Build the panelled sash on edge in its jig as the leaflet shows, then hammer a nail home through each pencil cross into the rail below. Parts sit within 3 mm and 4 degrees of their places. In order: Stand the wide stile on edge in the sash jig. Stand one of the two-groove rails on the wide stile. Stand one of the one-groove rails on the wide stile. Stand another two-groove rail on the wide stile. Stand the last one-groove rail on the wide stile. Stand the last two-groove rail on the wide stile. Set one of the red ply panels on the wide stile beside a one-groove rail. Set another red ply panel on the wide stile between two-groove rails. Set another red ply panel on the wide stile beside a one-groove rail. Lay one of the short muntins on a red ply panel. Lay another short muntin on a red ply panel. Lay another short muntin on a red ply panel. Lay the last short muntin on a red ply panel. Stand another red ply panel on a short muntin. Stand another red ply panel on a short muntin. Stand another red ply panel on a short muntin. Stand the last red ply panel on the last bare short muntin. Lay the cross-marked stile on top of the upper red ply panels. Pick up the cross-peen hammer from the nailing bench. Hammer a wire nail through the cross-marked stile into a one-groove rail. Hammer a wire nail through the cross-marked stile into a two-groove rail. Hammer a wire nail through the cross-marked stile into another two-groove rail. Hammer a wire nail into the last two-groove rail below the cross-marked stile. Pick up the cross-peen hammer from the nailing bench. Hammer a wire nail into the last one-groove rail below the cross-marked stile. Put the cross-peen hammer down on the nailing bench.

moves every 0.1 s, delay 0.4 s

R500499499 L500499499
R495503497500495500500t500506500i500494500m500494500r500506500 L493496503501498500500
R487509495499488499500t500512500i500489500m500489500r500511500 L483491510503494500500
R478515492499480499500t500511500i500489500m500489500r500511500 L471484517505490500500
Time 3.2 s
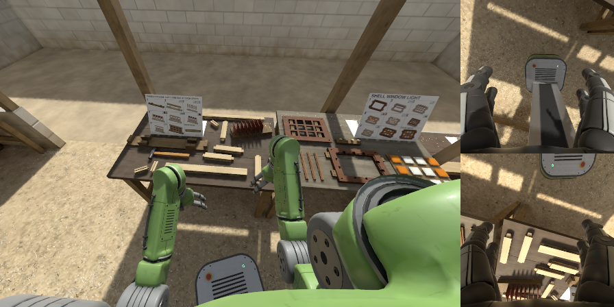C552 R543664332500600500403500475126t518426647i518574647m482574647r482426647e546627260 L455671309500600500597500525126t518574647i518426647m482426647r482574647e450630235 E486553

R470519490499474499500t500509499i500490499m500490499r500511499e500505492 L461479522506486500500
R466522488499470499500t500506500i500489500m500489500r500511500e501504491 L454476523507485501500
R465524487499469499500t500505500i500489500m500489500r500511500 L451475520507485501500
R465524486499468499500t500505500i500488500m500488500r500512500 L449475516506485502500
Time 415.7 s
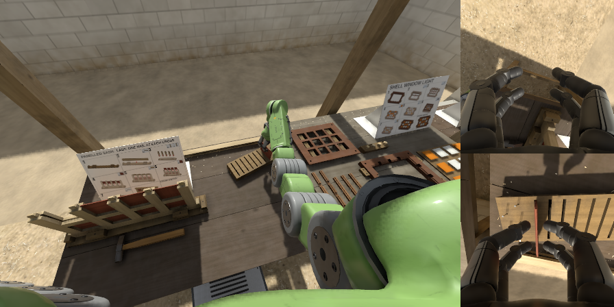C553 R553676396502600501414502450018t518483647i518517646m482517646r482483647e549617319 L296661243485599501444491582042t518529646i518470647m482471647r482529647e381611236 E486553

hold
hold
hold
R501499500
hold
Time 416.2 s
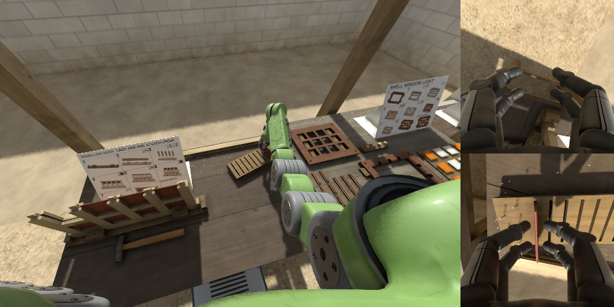C552 R553679396501600501414502450018t518483647i518517646m482517646r482483647e549617318 L296661243485599501444491582042t518529646i518470647m482471647r482529647e381611236 E486553

R501500500
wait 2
Rt500503500i500498500m500498500r500503500
Rt500505500i500496500m500495500r500505500
Rt500505500r500505500
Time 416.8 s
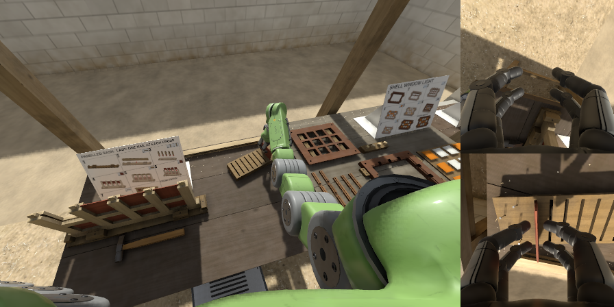C553 R553679396502600501414502450018t518483647i518517646m482517646r482483647e549617319 L296661243485599501444491582042t518529646i518470647m482471647r482529647e381611236 E486553

Rt500505500i500496500m500495500r500505500
Rt500505500i500496500m500495500r500505500
Rt500505500i500496500m500495500r500505500
Rt500505500i500496500m500495500r500505500
Rt500500499i500496501m500500499r500501500
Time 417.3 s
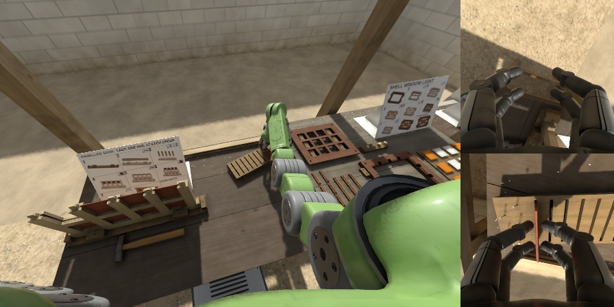C552 R553679396501600501414502450008t518489647i518513646m482512647r482489647e549617319 L296661243485599501444491582042t518529646i518470647m482471647r482529647e381611236 E486553

Rt500507497i500492497m500490496r500509496
Rt500519489i500475485m500472484r500526484
Rt500530481i500462472m500460471r500540470
Rt500531479i500460469m500457467r500542467
hold
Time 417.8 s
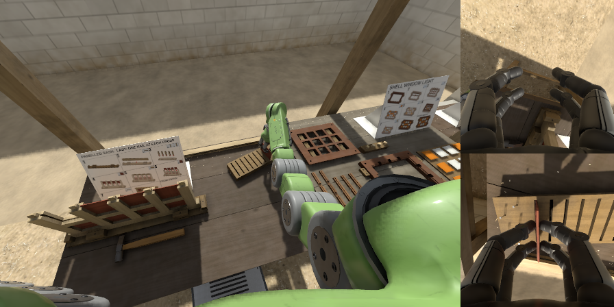C552 R553679396501600501414502450002t518492647i518510647m482510647r482492647e549617319 L296661243485599501444491582042t518529646i518470647m482471647r482529647e381611236 E486553

Rr500541468
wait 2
R500490499
R500481499
R501477499500500500500
R501480498
R501487499
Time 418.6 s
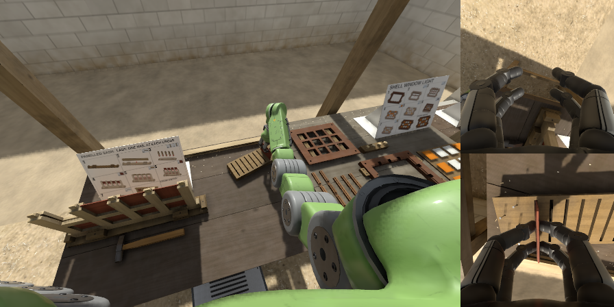C553 R553679396502600501414502449000t519494646i518508646m482508646r482494646e549617319 L296661243485599501444491582042t518529646i518470647m482471647r482529647e381611236 E486553

R501495499499500500500
hold
hold
R491491497500497500500
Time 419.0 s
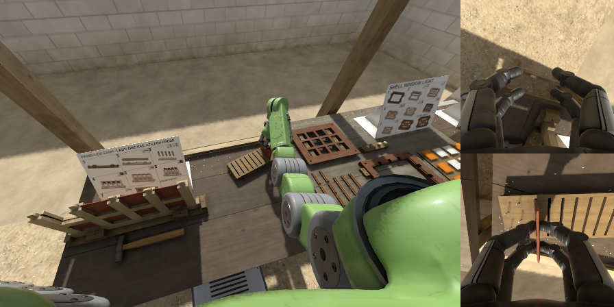C552 R552671396502600501414502449000t519494646i518508646m482508646r482494646e549616319 L296661243485599501444491582042t518529646i518470647m482471647r482529647e381611236 E486553

R480482493500493500500
R465475489500489500500
R455474485499486500500
R448473483499484500500
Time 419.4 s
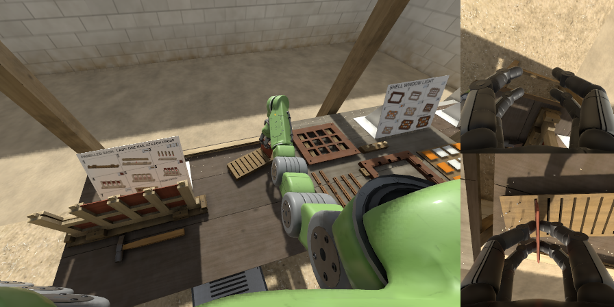C553 R552670396502600500414502449000t519494646i518508646m482508646r482494646e549615319 L296661243485599501444491582042t518529646i518470647m482471647r482529647e381611236 E486553

R447473481499484500500
R448473481499484500500i500460468m500458468
R448473480499484500500
R448474480499484501500e477475491 Le499500501
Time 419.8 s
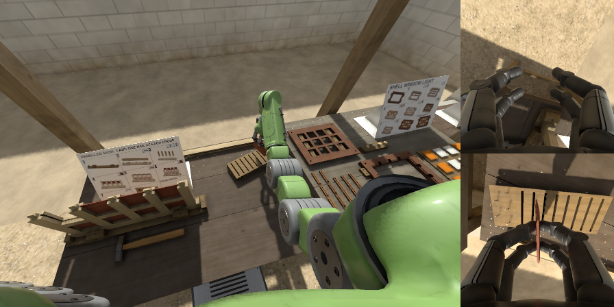C552 R537660392502600500424502436000t519494646i518508646m482508646r482494646e541614316 L296661243485599501444491582042t518529646i518470647m482471647r482529647e381611236 E486553

R447474480499485501500e477468490 Le498500501
R447473479499485500500e477467491 Le499500501
R448473479499485500500e476470493 Le499500501
R448473480499485501500e476472495 Le500500501
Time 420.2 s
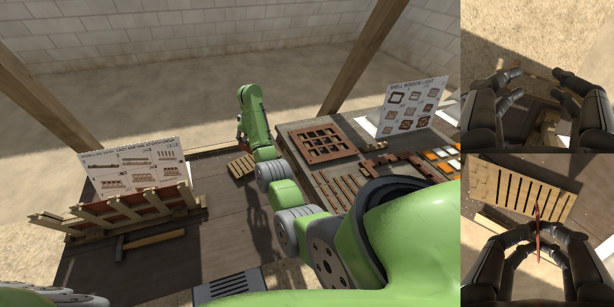C552 R515649384502600501440502420000t519494646i518508645m482508646r482494646e531608312 L296661243485599501444491582042t518529646i518470647m482471647r482529647e382611236 E486553

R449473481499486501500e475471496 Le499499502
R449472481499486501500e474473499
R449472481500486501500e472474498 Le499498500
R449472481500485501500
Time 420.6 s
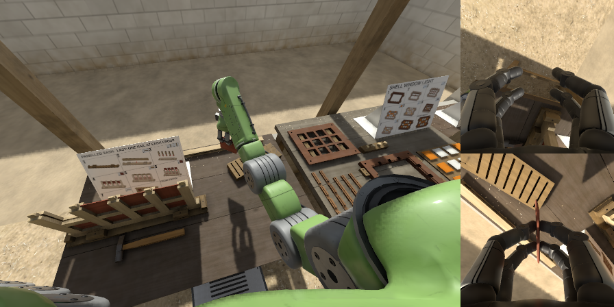C552 R493638376502600500459501409000t519494646i518508645m482508646r482494646e522596308 L296661243485599501444491582042t518529646i518470647m482471647r482529647e382612237 E486553

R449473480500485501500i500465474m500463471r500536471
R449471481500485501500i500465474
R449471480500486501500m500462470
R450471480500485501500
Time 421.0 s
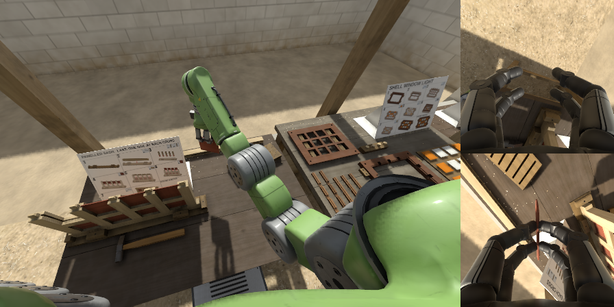C552 R471628368502600500478501403000t519497644i518504643m482504644r482498644e511585307 L296662243485599501444491582042t518529646i518470647m482471647r482529647e382612236 E486553

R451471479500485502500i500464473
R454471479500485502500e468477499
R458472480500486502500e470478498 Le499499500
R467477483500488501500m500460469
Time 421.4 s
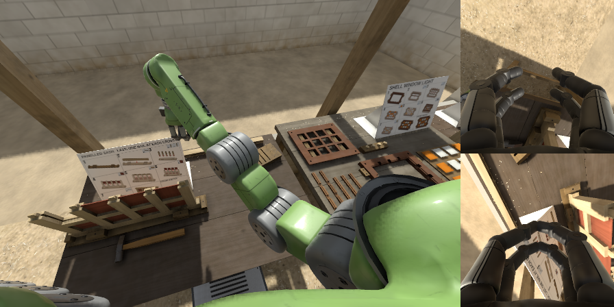C552 R450616360502600500499500400000t519496645i518505644m482505645r482497644e498573306 L296662243485599501444491582042t518529646i518470647m482471647r482529647e382612236 E486553

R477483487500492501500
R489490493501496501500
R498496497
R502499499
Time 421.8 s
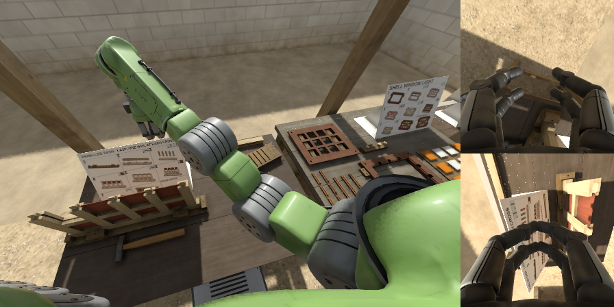C552 R431605352501600499519499402000t519496645i518505644m482506645r482497644e487562305 L296662243485599501444491582042t518529646i518470647m482471647r482529647e382612237 E486553

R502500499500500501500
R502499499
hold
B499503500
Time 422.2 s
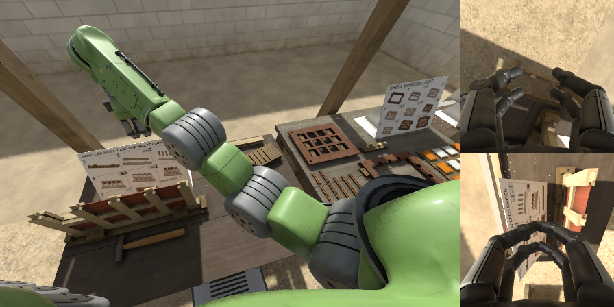C552 R426602350501600500525500403000t519496645i518505644m482506645r482497644e485560304 L297661243485599501444491582042t518529646i518470647m482471647r482529647e382612237 E486553

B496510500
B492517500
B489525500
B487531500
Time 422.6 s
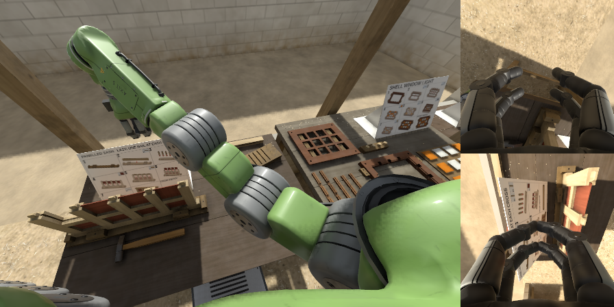C552 R426602350500600500525500403000t519496645i518505644m482506645r482497644e485560304 L296661243485599501444491582042t518529646i518470647m482471647r482529647e382612236 E486553

B484537500
B482542500
B480547499
B478550499
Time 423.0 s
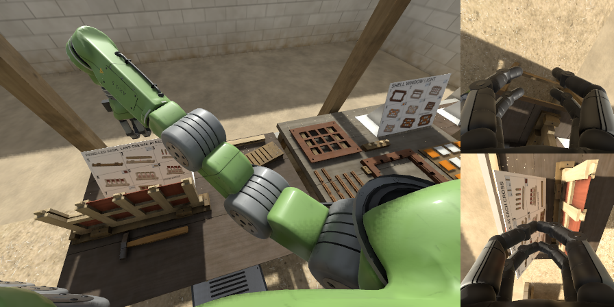C553 R425602349500600500525500403000t519496645i518505644m482506645r482497644e482560302 L295661242485599501444491582042t518529646i518470647m482471647r482529647e379612234 E486553

B477553500
B476555500
B476556500
B476555500
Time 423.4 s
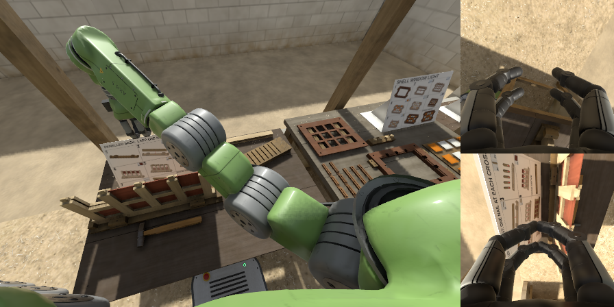C553 R425602350500600500525500403000t519496645i518505644m482506645r482497644e482560302 L296661243485599501444491582042t518529646i518470647m482471647r482529647e380612234 E486553

B477554500
B478551500
B479548500
B481544500
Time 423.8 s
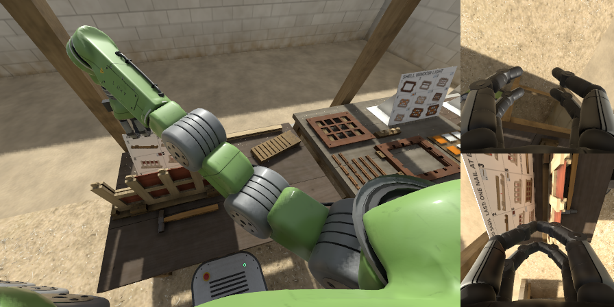C552 R426602350500600500525500403000t519496645i518505644m482506645r482497644e483560303 L296662243485599501444491582042t518529646i518470647m482471647r482529647e380612235 E486553

B483539500
B486533500
B488527500
B491520499
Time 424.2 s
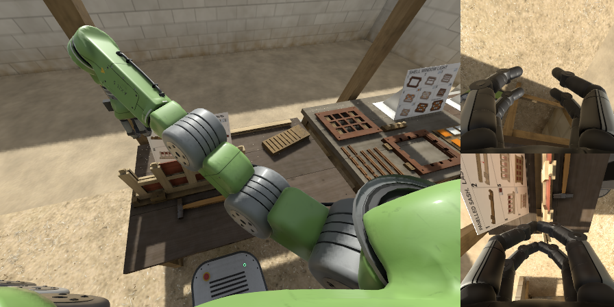C552 R426602350500600500525500403000t519496645i518505644m482506645r482497644e484560303 L297662243485599501444491582042t518529646i518470647m482471647r482529647e381612235 E486553

B494513499
hold
hold
hold
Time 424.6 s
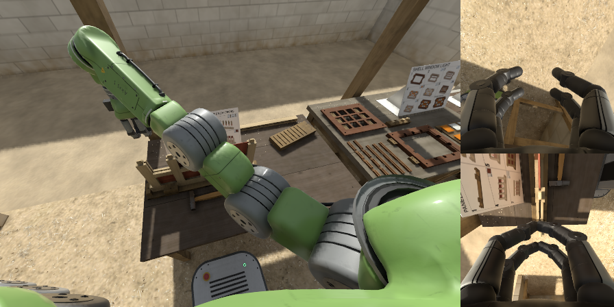C552 R426602351500600500525500403000t519496645i518505644m482506645r482497644e486560305 L297662244485599501444491582042t518529646i518470647m482471647r482529647e383612237 E486553

hold
hold
hold
hold
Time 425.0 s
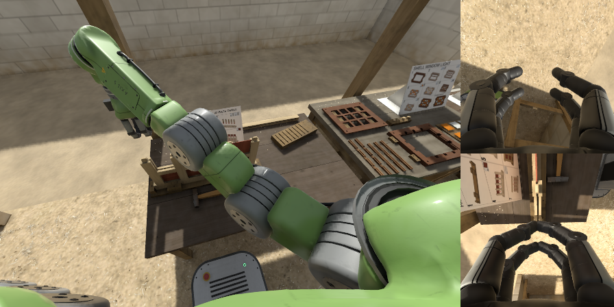C552 R426602351500600500525500403000t519496645i518505644m482506645r482497644e486560305 L297661243485599501444491582042t518529646i518470647m482471647r482529647e383612237 E486553

hold
hold
hold
hold
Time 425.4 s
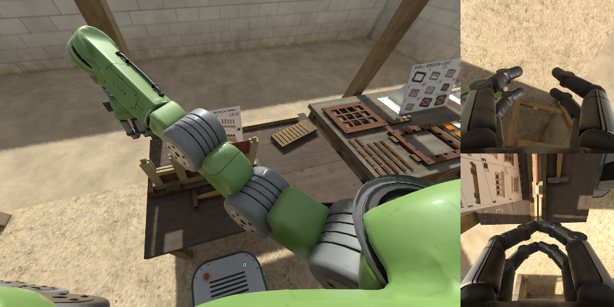C552 R426602350500600500525500403000t519496645i518505644m482506645r482497644e485560304 L296662243485599501444491582042t518529646i518470647m482471647r482529647e382612236 E486553

R501510497
R500521495
R501525495
R502520497
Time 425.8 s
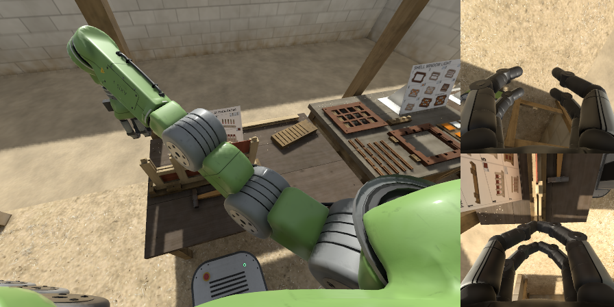C552 R426602350500600500525500403000t519496645i518505644m482506645r482497644e485560304 L296661243485599501444491582042t518529646i518470647m482471647r482529647e382612236 E486553

R502512498
hold
R502499498
hold
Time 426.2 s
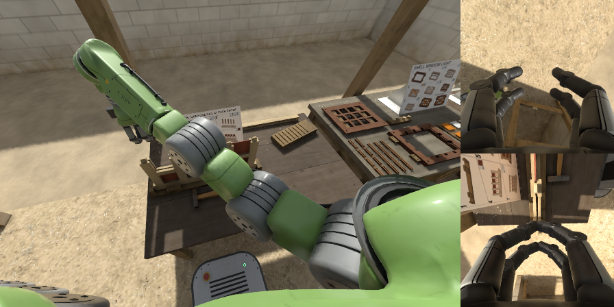C552 R425609349500600500525500403000t519496645i518505644m482506645r482497644e485568304 L296662243485599501444491582042t518529646i518470647m482471647r482529647e382612237 E486553

hold
hold
hold
hold
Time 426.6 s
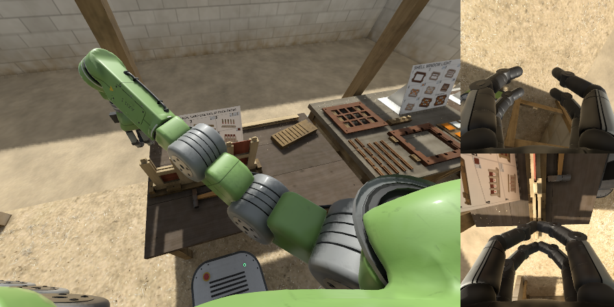C552 R425612349500600500525500403000t519496645i518505644m482506645r482497644e485569304 L296661243485599501444491582042t518529646i518470647m482471647r482529647e382612236 E486553

R503499498
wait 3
R515498506502500500500t500527482i500465474m500461470r500537472
R530497513504500500500t500512492i500480488m500477485r500521487
R544496521506499500500t500478502i500517502m500515501r500483502
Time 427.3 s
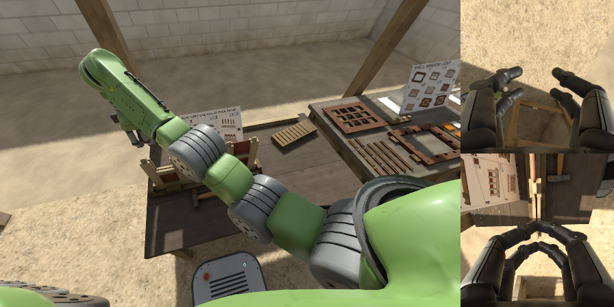C552 R425612349500600500525500403000t519496645i518505644m482506645r482497644e485570303 L296661243485599501444491582042t518529646i518470647m482471647r482529647e382612237 E486553

R552495525507499500500t500459503i500545503m500543502r500455503
R556495527508499499500t500455502i500548504m500546502r500453503
R557495526507500499500r500464500
R557495526505500499500
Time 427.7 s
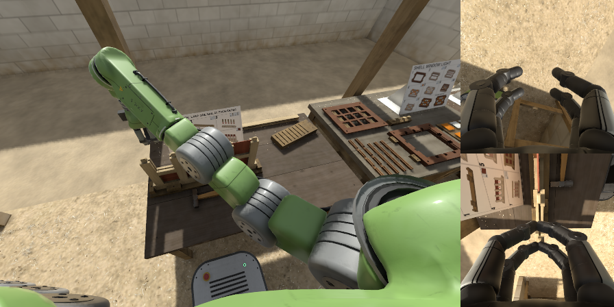C552 R435611354500600505525505403000t519492645i518505643m482507645r482495644e492573303 L297662243485599501444491582042t518529646i518470647m482471647r482529647e383612237 E486553

R557495526503500499500i500505499
R558496526
R559496525498500499500
R560497524496500499500
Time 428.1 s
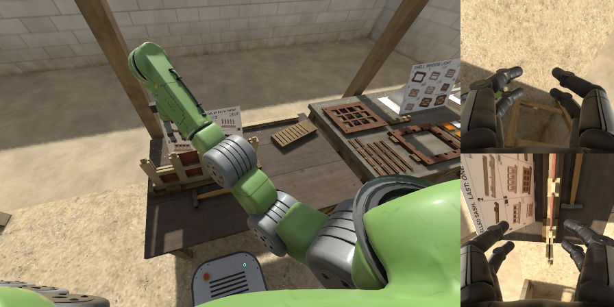C552 R457609366499599515526515405087t519448647i518551647m482551647r482449647e505578303 L296661243485599501444491582042t518529646i518470647m482471647r482529647e382612237 E486553

R559496523496500499500
R559496523496501500500
R559496523496501500500e524492518
R559497523495500500500e523494523
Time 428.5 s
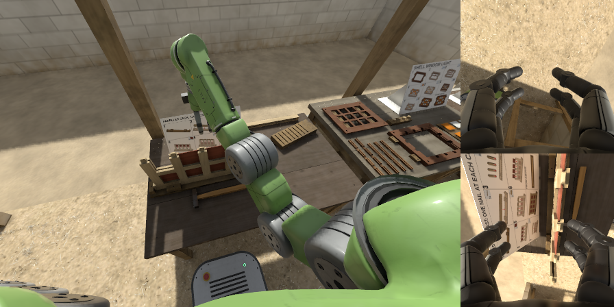C552 R480607376500599513526513404090t519447647i518553647m482553647r482447647e517577307 L296661243485599501444491582042t518529646i518470647m482471647r482529647e382612236 E486553

R558497523495500499500
R556496522496501500500
R552496520497501500500
R543497516497500500500
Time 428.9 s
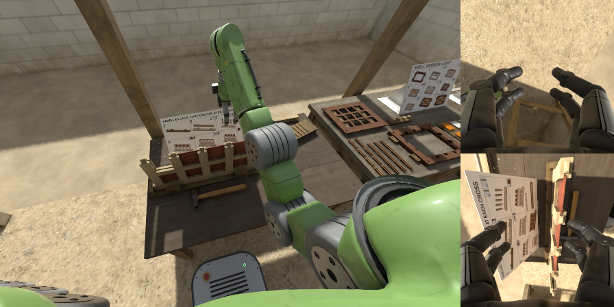C552 R504606386500600507526507404090t519447647i518553647m482553647r482447647e528573314 L296661243485599501444491582042t518529646i518470647m482471647r482529647e382612236 E486553

R532498511e512494513
R517499505e506499507
R507499501e501501503
R501499499e499501502
